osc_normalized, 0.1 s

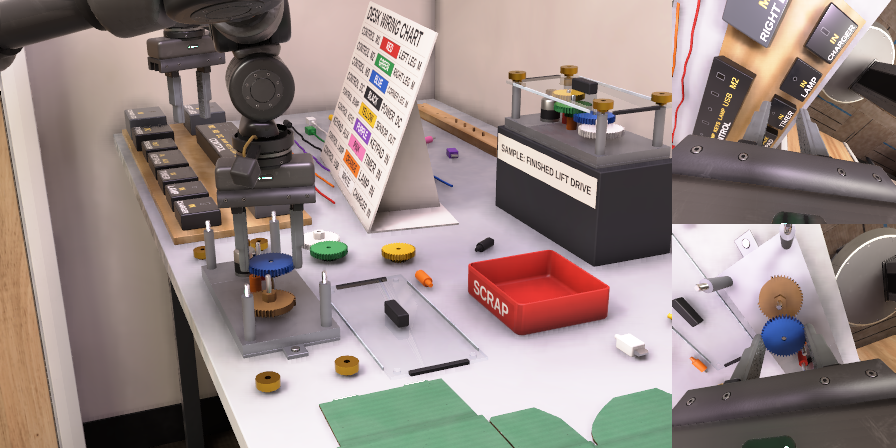R 454 -248 870, 0 0 -100, -97 23 0, 51. L 434 192 953, 0 0 -100, -94 -33 0, 35. Base. Camera 251 -1207 1272, 27 90 -35, 95 -30 -3

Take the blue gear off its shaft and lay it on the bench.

[0.001, 0.002, 0.016, 0.000, 0.000, 0.000, 0.16, 0.000, 0.000, 0.000, 0.000, 0.000, 0.000, 0.36, 0.000, 0.000, 0.000]
